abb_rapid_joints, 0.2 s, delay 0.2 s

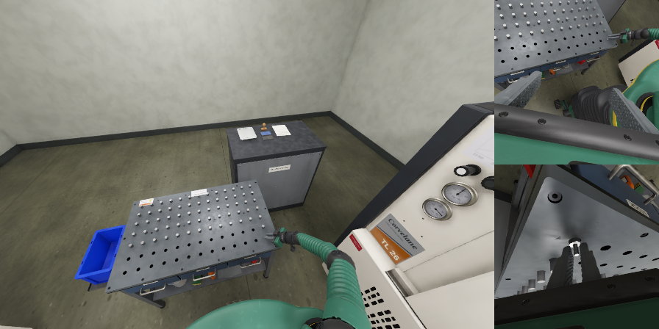R joints 54 120 50 53 -18 21 -102, 571 -257 826, 47 48 -74, -71 70 0, 14. L joints 59 -1 -31 126 28 85 51, 189 382 1393, 47 -43 -77, -52 -84 15, 110. Torso joints 930. Base. Head -12 42. Camera 122 -28 1924, 72 -15 -67, -21 -98 0
T_ROB_R: MoveAbsJ [53.5,119.8,50.4,53.2,-18.2,21.0,-102.0], vmax, fine, tool0;
T_ROB_R: g_MoveTo 13.7;
T_ROB_L: MoveAbsJ [59.4,-0.8,-30.6,125.8,27.9,85.0,51.0], vmax, fine, tool0;
T_ROB_L: g_MoveTo 110.0;
Set_torso [929.9];
Set_base [0.0,0.0,0.0];
Set_head [-12.1,42.0];

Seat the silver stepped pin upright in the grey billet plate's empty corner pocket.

T_ROB_R: MoveAbsJ [54.2,118.7,49.7,55.1,-18.2,20.4,-101.4], vmax, fine, tool0;
T_ROB_R: g_MoveTo 29.7;
Set_base [-0.1,0.0,0.0];
